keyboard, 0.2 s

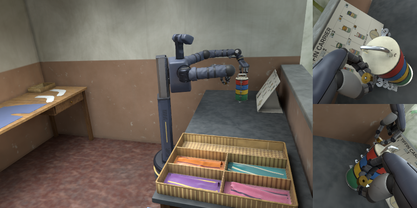R 591 668 2250, 22 97 11, 88 -25 42, 16, tips 15 31 124, 24 62 125, 6 62 125, -10 43 56, -22 42 51. L 771 623 2321, 0 100 0, -37 -1 93, 17, tips 17 -29 124, 23 -61 125, 6 -62 125, -10 -42 56, -21 -42 51. Base. Camera 1630, -3 34 94, 100 8 0

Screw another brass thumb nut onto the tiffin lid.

R> x15 L> a1 e13 x15 thumb -1 -1 -1 ring -1 -1 0
